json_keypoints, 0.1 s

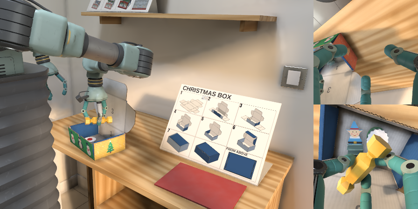R 454 -18 126, -1 0 -100, 45 90 0, 31, tips 0 -26 146, 21 10 146, -19 12 145. L 442 244 191, 12 -22 -97, 11 97 -20, 66, tips 0 41 147, 36 -20 147, -35 -20 147. Base. Camera -270 -809 540, 79 53 -31, 57 -82 3
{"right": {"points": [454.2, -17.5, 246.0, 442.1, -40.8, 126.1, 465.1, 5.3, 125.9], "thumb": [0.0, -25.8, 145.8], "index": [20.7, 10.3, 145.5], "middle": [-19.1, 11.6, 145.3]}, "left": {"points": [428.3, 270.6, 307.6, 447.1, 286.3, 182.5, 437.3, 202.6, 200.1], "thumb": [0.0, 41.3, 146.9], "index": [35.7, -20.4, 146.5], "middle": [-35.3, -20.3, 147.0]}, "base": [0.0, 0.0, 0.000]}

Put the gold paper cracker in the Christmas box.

{"right": {"points": [476.0, 36.8, 236.6, 470.7, 18.9, 116.7, 480.9, 53.9, 116.5], "thumb": [0.0, -18.9, 143.5], "index": [17.0, 5.5, 143.8], "middle": [-17.3, 7.7, 144.3]}, "left": {"points": [428.3, 270.3, 307.6, 447.1, 286.4, 182.5, 437.2, 202.2, 200.1], "thumb": [0.0, 40.9, 147.0], "index": [35.8, -20.2, 146.2], "middle": [-35.6, -20.5, 147.0]}, "base": [-0.1, 0.1, 0.000]}
